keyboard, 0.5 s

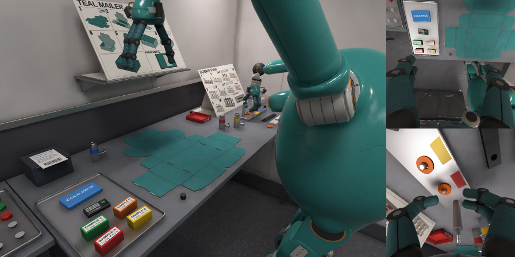R 333 410 1291, -15 99 -2, 37 4 -93, 41, tips 0 -29 130, 12 28 131, -12 28 131. L -109 64 624, -1 100 0, 62 1 78, 126, tips 0 75 145, 12 -74 147, -12 -74 147. Base. Camera 461, 0 38 92, 100 0 0

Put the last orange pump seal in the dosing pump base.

R> d50 f3 s95 i1 l6
